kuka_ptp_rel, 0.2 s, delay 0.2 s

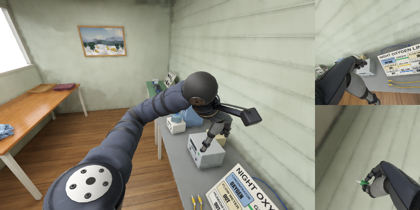R joints 102 12 -11 86 -17 -82 110, 559 -317 1129, 91 16 39, 17 -99 0, 1, tips 15 37 124, 16 60 125, 6 45 66, -10 42 59, -22 41 53. L joints 73 52 -36 133 71 -115 62, 430 219 590, 0 0 -100, -100 0 0, 96, tips 15 12 123, 21 -106 124, 4 -106 125, -13 -107 122, -28 -104 102. Torso joints 943. Base. Head 55 28. Camera 103 74 883, 51 72 -47, 82 -57 0

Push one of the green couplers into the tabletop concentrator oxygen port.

R: GRIP(0.0)
SET_base({forward 0.0, left 0.0, turn_left 6.82})
